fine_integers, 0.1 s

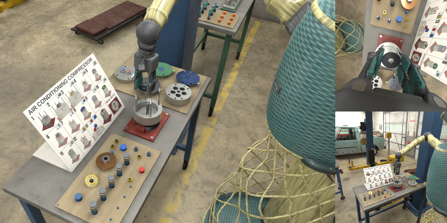R 642 -169 235, 4 6 -100, 90 -44 1, 45. Camera 570 760 991, -2 -72 -69, -100 -3 7
64219,-16938,23549,-26387,-16494,-951,4529

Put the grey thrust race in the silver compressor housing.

62951,-18968,23818,-26920,-16060,-241,3591
